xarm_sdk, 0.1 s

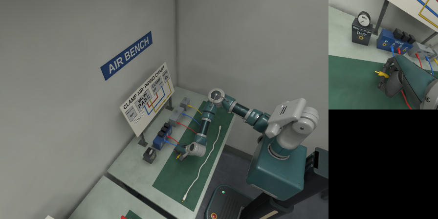R 485 61 34, 5 16 -99, 93 -36 -2, 1, tips 19 35 106, 21 56 108, 7 46 62, -10 44 55, -22 42 50. Base. Camera 225 516 1081, 41 -54 -74, -84 -55 -7
arm.set_servo_cartesian([484.8, 61.4, 33.8, -179.1, -9.7, 68.9])
arm.set_gripper_position(13)
arm.move_thumb(18.6, 34.6, 106.0)
arm.move_index(20.6, 56.5, 108.3)
arm.move_middle(6.5, 45.5, 61.8)
arm.move_ring(-10.0, 43.7, 55.3)
arm.move_little(-22.0, 42.2, 50.1)
base.move(0.0, 0.0, 0.0)

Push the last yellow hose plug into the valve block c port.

arm.set_servo_cartesian([496.4, 34.5, 44.4, -177.2, -9.9, 56.4])
arm.set_gripper_position(0)
arm.move_thumb(20.3, 43.0, 102.3)
arm.move_index(20.6, 47.2, 102.9)
arm.move_middle(6.6, 45.4, 61.8)
arm.move_ring(-10.1, 43.6, 55.4)
arm.move_little(-21.7, 42.6, 49.7)
base.move(-0.1, 0.1, 0.0)
